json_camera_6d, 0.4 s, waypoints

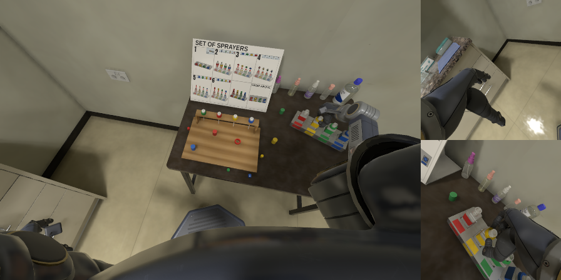R 514 -94 807, 1 46 89, 18 -87 45, 15, tips 18 26 107, 18 66 108, 6 45 63, -10 43 56, -22 42 51. L -452 285 504, 0 47 88, 79 54 -29, 96, tips 15 12 123, 21 -106 124, 4 -106 125, -13 -107 122, -28 -104 102. Base. Camera 743, 0 -47 -88
{"right": {"position": [0.514, -0.094, 0.807], "rotation": [-0.984, -0.155, 0.087, 0.177, -0.874, 0.453], "gripper": 0.015, "thumb": [0.018, 0.026, 0.107], "index": [0.018, 0.066, 0.108], "middle": [0.006, 0.045, 0.063], "ring": [-0.010, 0.043, 0.056], "little": [-0.022, 0.042, 0.051]}, "left": {"position": [-0.452, 0.285, 0.504], "rotation": [0.609, -0.699, 0.374, 0.793, 0.536, -0.290], "gripper": 0.096, "thumb": [0.015, 0.012, 0.123], "index": [0.021, -0.106, 0.124], "middle": [0.004, -0.106, 0.125], "ring": [-0.013, -0.107, 0.122], "little": [-0.028, -0.104, 0.102]}, "base": [0.000, 0.000, 0.000]}

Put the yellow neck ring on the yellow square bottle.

{"right": {"position": [0.511, -0.102, 0.791], "rotation": [-0.984, -0.154, 0.087, 0.177, -0.874, 0.453], "gripper": 0.028, "thumb": [0.016, 0.017, 0.107], "index": [0.017, 0.076, 0.108], "middle": [0.006, 0.044, 0.068], "ring": [-0.010, 0.042, 0.060], "little": [-0.022, 0.040, 0.054]}, "left": {"position": [-0.452, 0.285, 0.504], "rotation": [0.609, -0.700, 0.373, 0.793, 0.536, -0.290], "gripper": 0.096, "thumb": [0.015, 0.012, 0.123], "index": [0.021, -0.106, 0.124], "middle": [0.004, -0.106, 0.125], "ring": [-0.013, -0.107, 0.122], "little": [-0.028, -0.104, 0.102]}, "base": [0.000, 0.000, 0.000]}
